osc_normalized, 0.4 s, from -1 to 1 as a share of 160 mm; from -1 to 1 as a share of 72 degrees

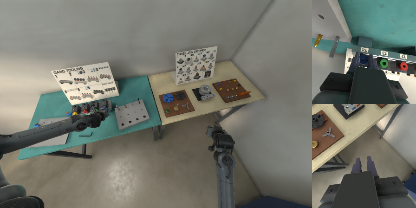R 531 -294 984, 61 -11 -79, -4 -99 11, 20. L 479 499 947, 62 34 -71, -49 87 0, 27. Base. Head 15 60. Camera 225 17 1674, 49 13 -86, 26 -97 0

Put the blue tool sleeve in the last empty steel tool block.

[0.000, 0.000, 0.000, 0.000, 0.000, 0.000, 0.57, 0.055, 0.034, -0.005, 0.008, -0.003, 0.000, 1.00, 0.000, 0.000, 0.000, 0.000, 0.000]
